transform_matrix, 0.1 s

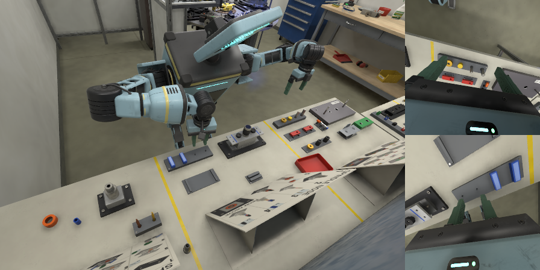R 385 -170 104, 0 0 -100, -25 -97 0, 37. L 299 454 161, 0 -1 -100, -1 100 -1, 110. Base. Camera 844 -456 734, -57 37 -73, 46 88 8
right matrix: 0.967 -0.253 0.000 0.385 -0.253 -0.967 0.004 -0.170 -0.001 -0.004 -1.000 0.104; gripper: 0.037
left matrix: -1.000 -0.013 0.004 0.299 -0.013 1.000 -0.012 0.454 -0.004 -0.012 -1.000 0.161; gripper: 0.110
base: 0.000 0.000 0.000

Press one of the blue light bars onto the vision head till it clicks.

right matrix: 0.992 -0.125 -0.002 0.381 -0.125 -0.992 -0.005 -0.215 -0.002 0.005 -1.000 0.084
left matrix: -1.000 -0.013 0.004 0.300 -0.013 1.000 -0.011 0.454 -0.004 -0.011 -1.000 0.161
